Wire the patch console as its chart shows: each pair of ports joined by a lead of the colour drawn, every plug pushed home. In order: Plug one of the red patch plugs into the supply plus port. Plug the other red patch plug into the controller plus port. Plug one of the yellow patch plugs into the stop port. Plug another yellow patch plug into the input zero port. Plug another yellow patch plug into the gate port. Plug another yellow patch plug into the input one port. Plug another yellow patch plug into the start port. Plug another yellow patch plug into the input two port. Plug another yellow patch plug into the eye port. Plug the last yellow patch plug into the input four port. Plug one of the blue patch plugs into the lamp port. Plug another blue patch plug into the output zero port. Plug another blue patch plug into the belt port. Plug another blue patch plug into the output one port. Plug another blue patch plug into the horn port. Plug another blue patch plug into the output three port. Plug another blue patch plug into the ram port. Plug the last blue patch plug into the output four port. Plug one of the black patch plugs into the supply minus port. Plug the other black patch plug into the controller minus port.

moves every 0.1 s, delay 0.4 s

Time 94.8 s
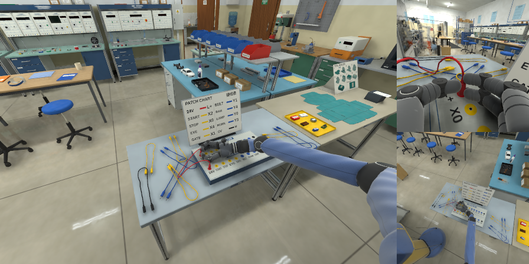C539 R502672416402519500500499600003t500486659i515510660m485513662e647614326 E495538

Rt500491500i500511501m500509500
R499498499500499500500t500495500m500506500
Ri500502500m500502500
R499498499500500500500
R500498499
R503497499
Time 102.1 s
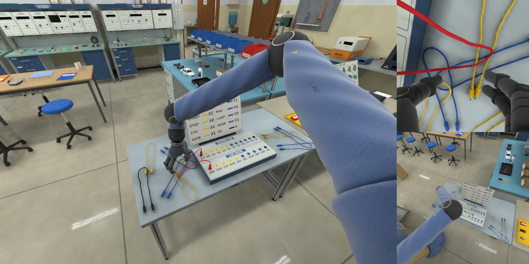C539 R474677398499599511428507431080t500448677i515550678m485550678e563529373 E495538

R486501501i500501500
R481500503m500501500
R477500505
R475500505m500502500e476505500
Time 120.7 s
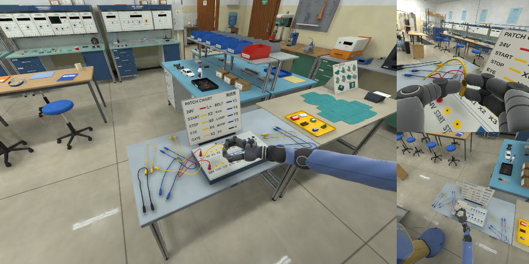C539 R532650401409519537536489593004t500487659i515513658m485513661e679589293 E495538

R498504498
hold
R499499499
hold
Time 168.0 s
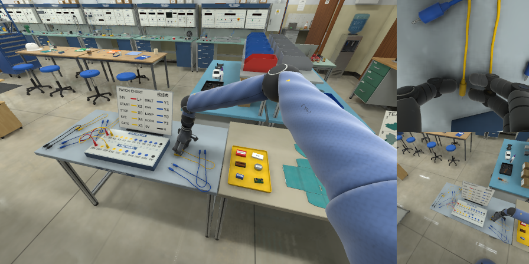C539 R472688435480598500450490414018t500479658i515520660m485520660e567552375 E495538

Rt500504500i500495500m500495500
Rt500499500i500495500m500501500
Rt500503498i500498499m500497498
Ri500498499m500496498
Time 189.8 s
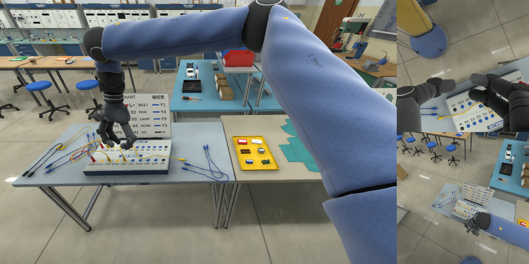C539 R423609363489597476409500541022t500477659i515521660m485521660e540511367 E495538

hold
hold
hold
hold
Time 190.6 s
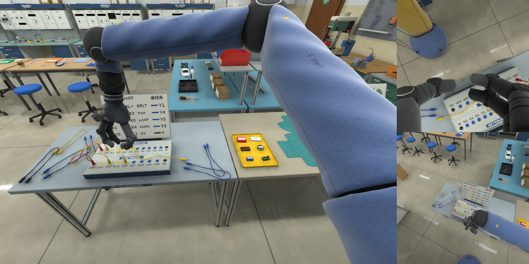C539 R422609363489597476409500541022t500477659i515521660m485521660e539511367 E495538

R531523529503514498500e528515508
R536523533503516498500e532515507
R539519535504517497500
R539513537504517497500
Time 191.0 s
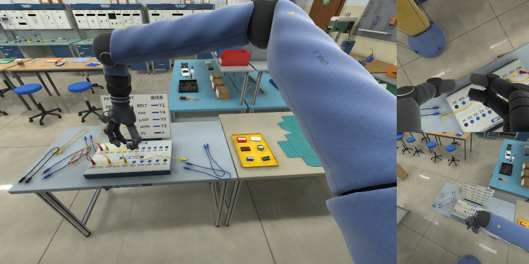C539 R427614368489597479412500548022t500477659i515521660m485521660e543509367 E495538

R539508539504516497500
R541505540504516496500e525502499
R539506538503516496500e520501499
R535512534503516496500
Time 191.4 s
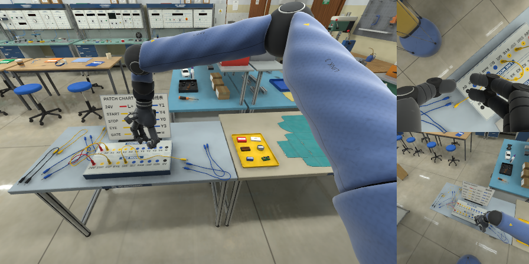C539 R443624383488598487426500568022t500477659i515521660m485521660e556514369 E495538

R529523528503516495500
R523534523503517495500
R517544517503516495500e498527507
R513551514502515495500e492532508
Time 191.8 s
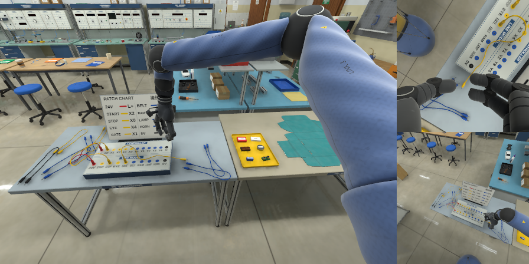C539 R461627401490599493445500584022t500477659i515521660m485521660e568516369 E495538

R510554511502513496500e491535508
R508554508502511497500e492536507
R505550504502507498500e494532505
R502543501502504499500e495530504
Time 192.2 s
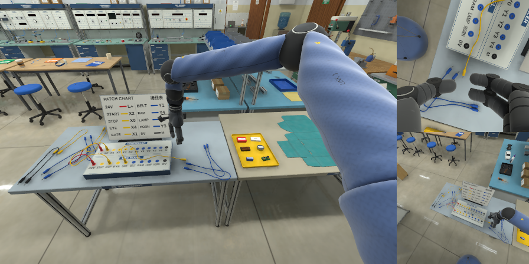C539 R471644411496600498468501595022t500477659i515521660m485521660e571525371 E495538

R500529499e499528503
R499518499e500522502
R499509498e500512501
Re498507501
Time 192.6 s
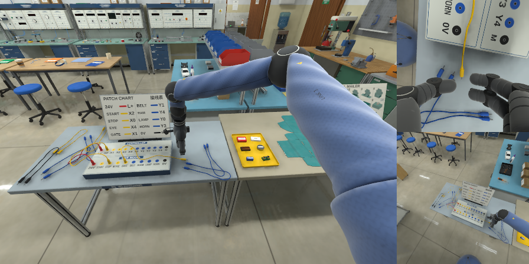C539 R475665415500600499481501598022t500477659i515521660m485521660e568539374 E495538

R498499498500500500500
R499499499
R499500499
R498502499
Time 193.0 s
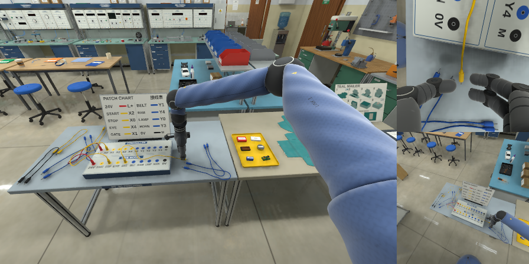C539 R475674415500600500482500598022t500477659i515521660m485521660e567547375 E495538

R498507497500499500500
R497513497500498500500
R496518497500498500500
R497519497
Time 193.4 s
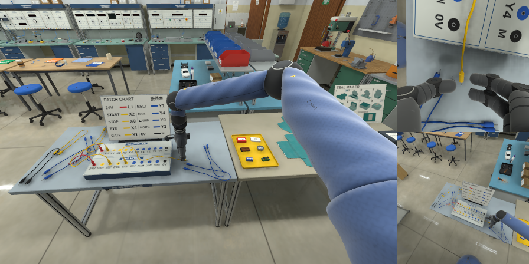C539 R475676415500600500483500598022t500477659i515521660m485521660e567549375 E495538

R498516498
R499510498
R499506498
hold
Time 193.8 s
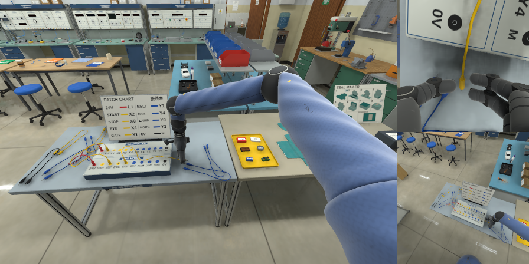C539 R474682414500600500480500598022t500477659i515521660m485521660e566553375 E495538

hold
hold
hold
R499499499
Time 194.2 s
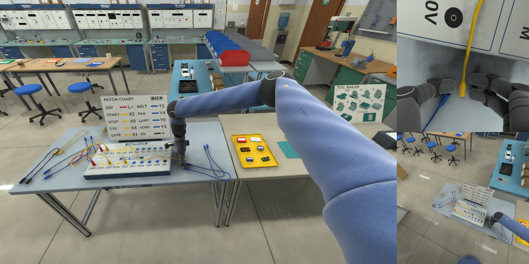C539 R474688414500600500480500598022t500477659i515521660m485521660e565557375 E495538

R498499499
Re496500501
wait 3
Rt500505500i500495500m500495500
hold
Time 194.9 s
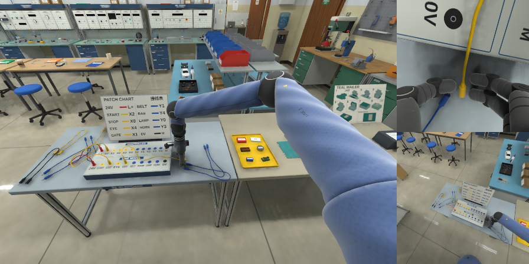C539 R473688414500600500480500598022t500477659i515521660m485521660e564557375 E495538

Ri500495500m500495500
Rt500504500i500495500m500495500
Ri500495500m500495500
Rt500504499i500495500m500495500
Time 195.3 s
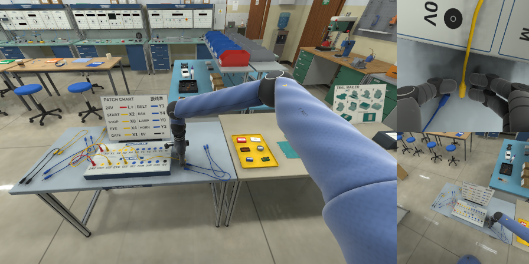C539 R474688414500600500480500598017t500479659i515519660m485519660e564557375 E495538

Rt500499499i500495500m500499499
Ri500495500m500500499
Ri500495499
Ri500495500
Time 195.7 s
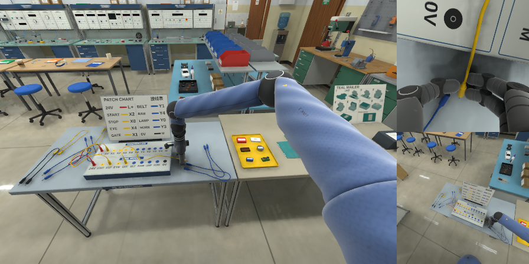C539 R474688414500600500480500598008t500483659i515513660m485514661e564557375 E495538

Ri500495500
Ri500495500
Rt500504498i500498498m500498499
Rt500510496i500494496m500493497
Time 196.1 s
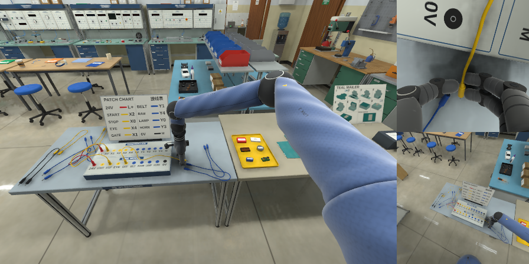C539 R474688414500600500480500598007t500482659i515509660m485513660e564557375 E495538

Rt500515492i500491493m500489494
Rt500515492i500489493m500488494
Rt500514492
hold
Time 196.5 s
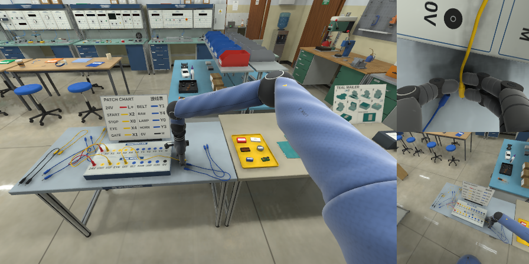C539 R474688414500600500480500598006t500481659i515506661m485514660e564557375 E495538

R499498499
R499495499m500488494
R499489499
R499480499
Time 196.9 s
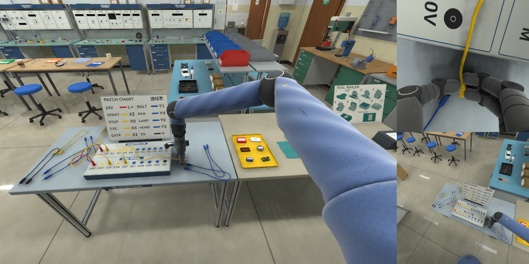C539 R474688414500600500480500598002t500485658i515506660m485512660e564557375 E495538

R497470501500500502500e504484499
R492459506499500505500
R488450512498500508500
R485447516497499511500e517483497
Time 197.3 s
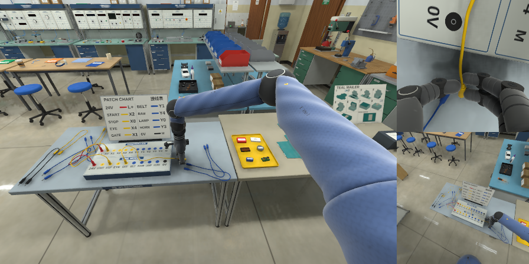C539 R473685414500600500480500598002t500485658i515506660m485512660e565556375 E495538

R482446520497500514500e516486497
R480445521496500515500e516490497
R479445521496500516500e511494498
R476446521497500516500e508498499
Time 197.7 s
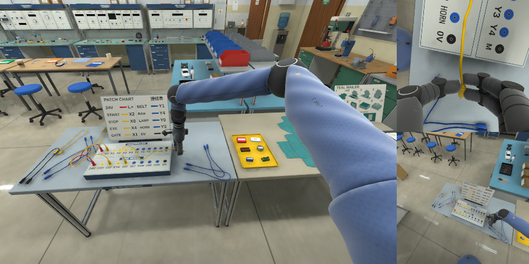C539 R470670417493600499480500598002t500485658i515506660m485512660e570547375 E495538

R475447521497500516500e506498499
R476450519497500516500e504499499
R472457514497500515500
R465468508497501513500
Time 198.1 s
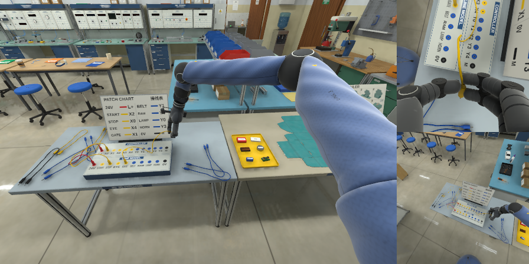C539 R461645426472596494480500598002t500485657i515506660m485512660e576541373 E495538

R455483500498501512500
R447496493498501511500
R441504488498502509500e473526505
R439508486499502509500e472527504
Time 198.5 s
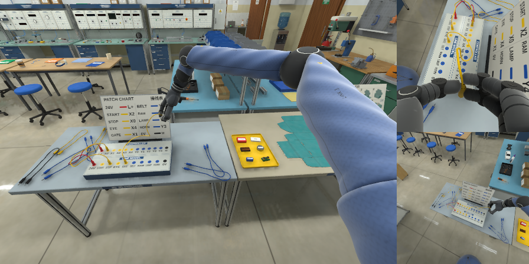C539 R450624434451587489480500598001t500485657i515506660m485512660e577539373 E495538

R438507485499502509500e470527503
R438507486499502509500
R437507486499502509500
R438508486499502509500e463530499
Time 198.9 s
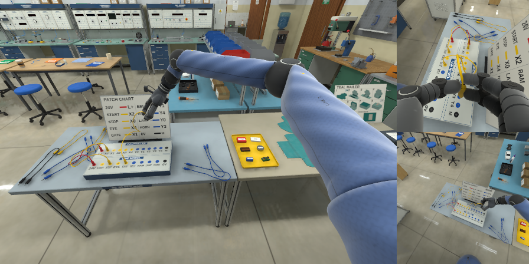C539 R424621432437577487481501598001t500486657i515506660m485512660e568547375 E495538

R438509486500502509500e462526498
R439508487500502509500
R438508487499502509500
R437508486499502509500e454526491
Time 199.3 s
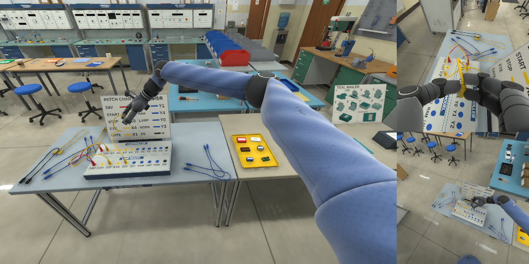C539 R397623427428568486483502599001t500486657i515506660m485512660e553558375 E495538

R437507486500502509500
R438507487500502509500
R440509487499503509500
R441510486499503508500e449523480
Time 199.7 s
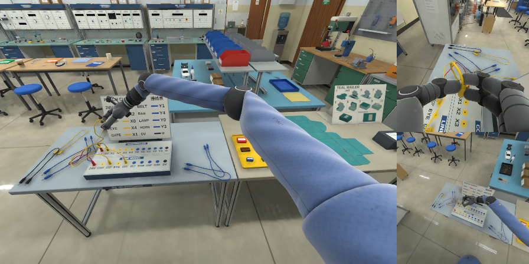C539 R371627422420558487485502599001t500486657i515506660m485512660e536569373 E495538

R451511488500502508500e457519481
R469511492501502507500
R496512500500503505500
R523512507500503503500
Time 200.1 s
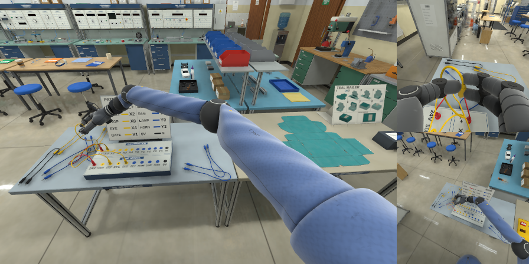C539 R345630417413548487486502599001t500486657i515506660m485512660e515578368 E495538

R544513513500503502500
R555513515e551516512
R554517515500501500500e548513508
R547523513500501500500e539515504
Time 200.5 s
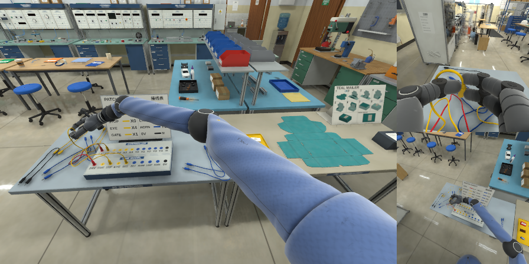C539 R335634416409541489488501599001t500486657i515506660m485512660e506585363 E495538

R534530508e525518499
R521535506500500500500e510518496
R510535503e498517494
R503533501e491516493
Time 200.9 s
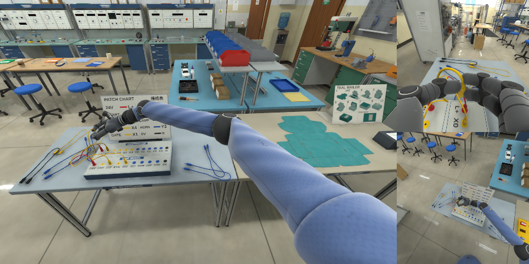C539 R358642423408540493492501600001t500486657i515506660m485512660e527593368 E495538

R500526499e489512494
R499516499
R500507499
R499503498
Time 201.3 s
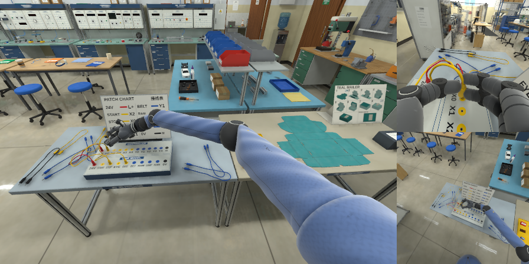C539 R366656426408539493493501600001t500486657i515506660m485512660e535600367 E495538

hold
hold
hold
R500500499501500499500
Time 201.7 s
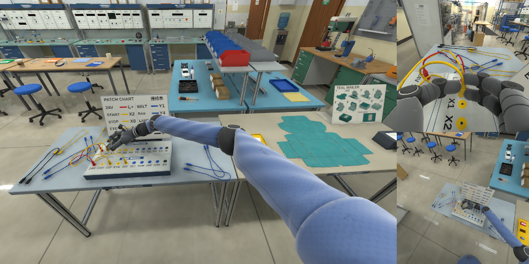C539 R367664426408539493492501600001t500486657i515506660m485512660e533604365 E495538

R500502500503499498500
R499504500506498497500
R499505500507497497500
R499505499506498497500
R500502499504499498500
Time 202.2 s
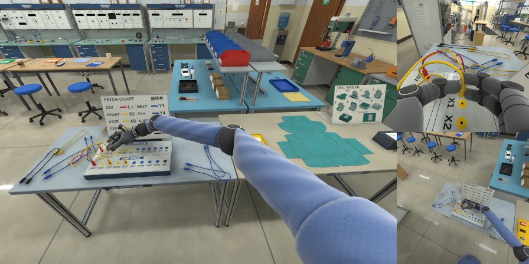C539 R367665426409540493492500600001t500486657i515506660m485512660e532604365 E495538

R500500499502499499500
hold
hold
hold
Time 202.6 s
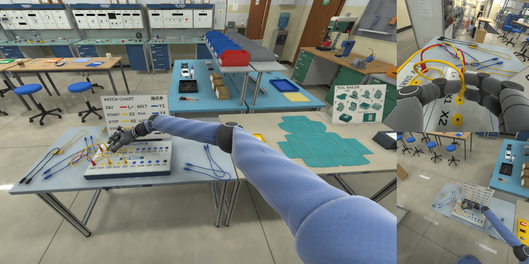C539 R367667427410544494489492599001t500486657i515506660m485512660e531602366 E495538

R500500498501500498500
R500502498502499498500
R500502499
R500503499
R499502499500500499500
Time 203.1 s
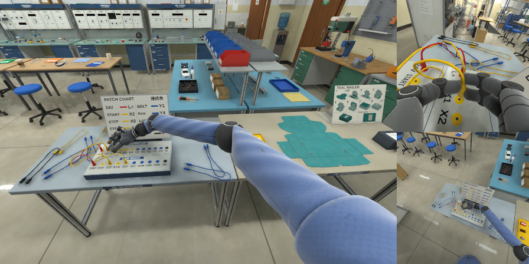C539 R367668427411545494488490599001t500486657i515506660m485512660e530601366 E495538

R499502499
R499501499
R500502499
hold
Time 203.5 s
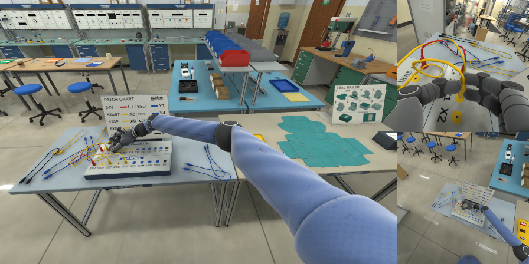C539 R367669427412546494487489599001t500486657i515506660m485512660e530600366 E495538

hold
hold
R499501498
R500503498500500501500
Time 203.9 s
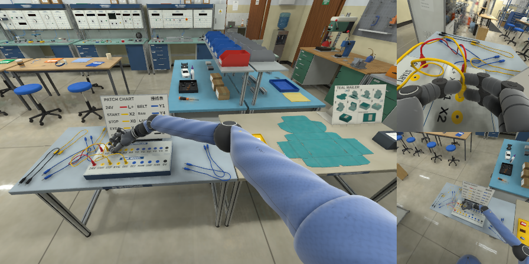C539 R367670427412547493487489598000t500486657i515506659m485512660e529600366 E495538

R500505498
R500506498
R499506498
R499507499
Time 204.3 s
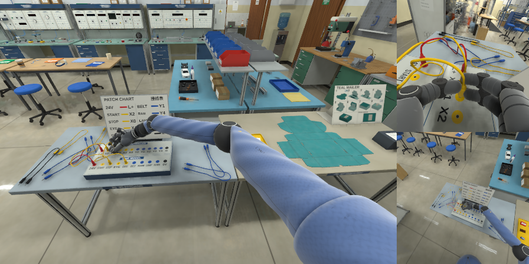C539 R367670427412547493487489598000t500486657i515506659m485512660e529601366 E495538

R499508499
R499509498
R499507498
hold
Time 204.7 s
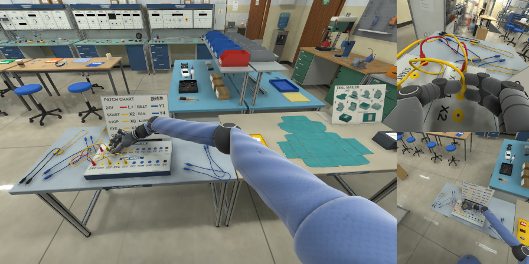C539 R367672427411546493487489598000t500486657i515506659m485512660e528602365 E495538

hold
R499500499500500500500
hold
R499500499
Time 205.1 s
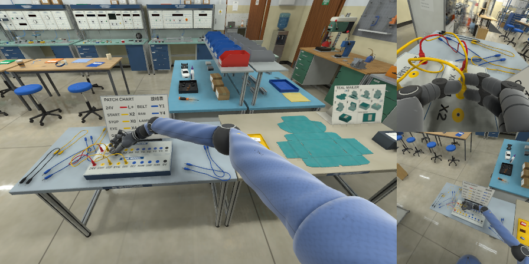C539 R366673427411546494487488598000t500486657i515506659m485512660e527603365 E495538

hold
R500498498500500500500
hold
R499499499
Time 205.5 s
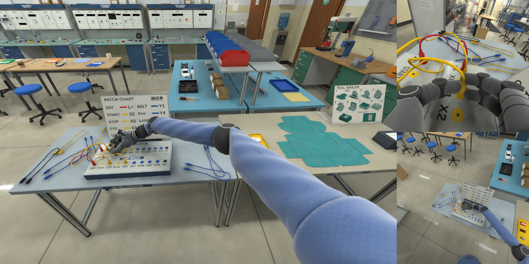C539 R367673427412546494487489598000t500486657i515506659m485512660e528603365 E495538

hold
hold
hold
hold
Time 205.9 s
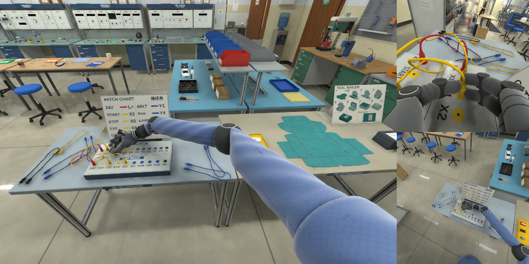C539 R367673427412547494487489598000t500486657i515506659m485512660e528602365 E495538

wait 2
Rt500511494m500489494
Rt500505497i500498497m500496496
Rt500496501i500510500m500504499
Rt500491503i500515501m500509500
Rt500491503m500509501
Ri500509501
Rt500498500i500503500m500502500
Rt500500499
